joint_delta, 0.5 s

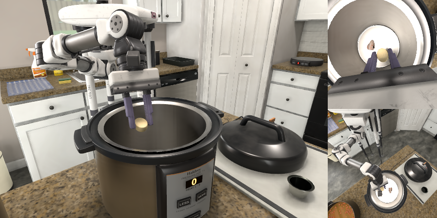R joints 10 107 -81 77 -88 86 36, 805 331 224, 31 18 -93, 54 -84 2, 32. Torso joints 663. Camera 1226 447 436, -91 -13 -38, -14 99 -1

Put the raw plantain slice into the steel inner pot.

R436426409416481503461499
